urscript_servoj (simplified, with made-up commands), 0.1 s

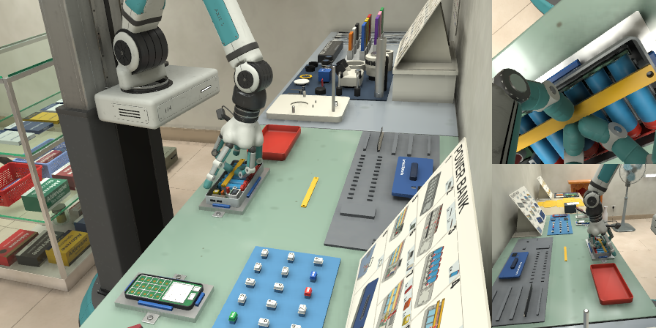R joints 11 22 130 -12 40 -11, 388 -98 792, -23 -10 -97, 95 17 -24, 8, tips 0 -14 132, 102 -33 138, 7 9 131, -6 8 132, -100 -33 139. Torso joints 597. Base. Camera 972 -1015 1343, -46 77 -44, 87 48 -7
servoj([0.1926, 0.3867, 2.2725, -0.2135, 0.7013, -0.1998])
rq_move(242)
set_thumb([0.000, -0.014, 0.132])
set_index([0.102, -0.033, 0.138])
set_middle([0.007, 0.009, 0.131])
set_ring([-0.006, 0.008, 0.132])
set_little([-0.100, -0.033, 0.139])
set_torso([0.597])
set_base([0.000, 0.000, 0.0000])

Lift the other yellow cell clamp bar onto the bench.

servoj([0.1947, 0.3793, 2.2822, -0.2126, 0.6858, -0.2012])
rq_move(255)
set_thumb([0.000, -0.010, 0.129])
set_index([0.097, -0.032, 0.141])
set_middle([0.005, 0.006, 0.129])
set_ring([-0.004, 0.005, 0.130])
set_little([-0.096, -0.031, 0.142])
set_base([0.000, 0.000, 0.0001])
